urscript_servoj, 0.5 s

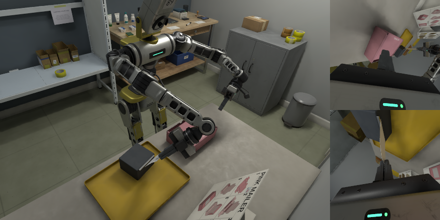R joints 98 15 -133 42 -87 111 84, 525 -358 1037, -40 -69 -61, 76 12 -64, 1. L joints 60 49 -62 89 -68 65 -137, 489 124 1001, 3 -76 -65, 27 -62 74, 0. Torso joints 468. Base. Camera 884 -741 1684, -54 57 -62, 70 71 4
servoj([1.7099, 0.2544, -2.3242, 0.7286, -1.5207, 1.9320, 1.4612]) # right
rq_move(253) # right
servoj([1.0405, 0.8465, -1.0819, 1.5605, -1.1861, 1.1322, -2.3843]) # left
rq_move(255) # left
set_torso([0.468])
set_base([0.000, 0.000, 0.0000])

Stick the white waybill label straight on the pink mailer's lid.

servoj([1.9393, 0.3422, -2.3420, 1.0786, -1.6234, 1.8977, 1.3315]) # right
rq_move(242) # right
servoj([1.0398, 0.8461, -1.0817, 1.5593, -1.1857, 1.1325, -2.3855]) # left
set_base([0.000, 0.000, 0.0004])
